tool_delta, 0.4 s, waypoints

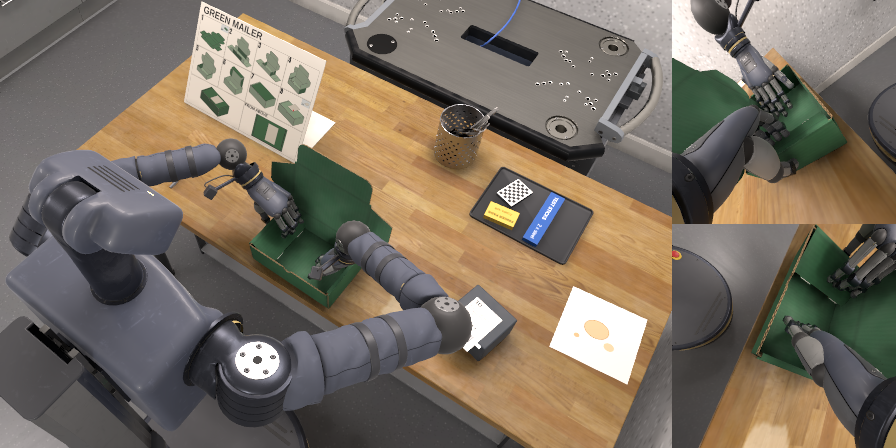R 21 1276 664, 30 91 -29, -62 42 66, 29, tips 56 104 75, 26 141 100, 4 153 102, -18 145 97, -40 123 85. L -143 1260 821, 14 98 -11, -79 18 59, 38, tips 15 -20 124, 21 -72 125, 4 -73 125, -12 -69 122, -28 -90 109. Base. Camera 2063, 0 83 55, 100 0 0

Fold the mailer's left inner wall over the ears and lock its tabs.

R500500508506501499496t500500500i500502496m500492508r500500500l500499499 L499507515477500500490t500495500i500505499m500504500r500503500l500500500 B500500500
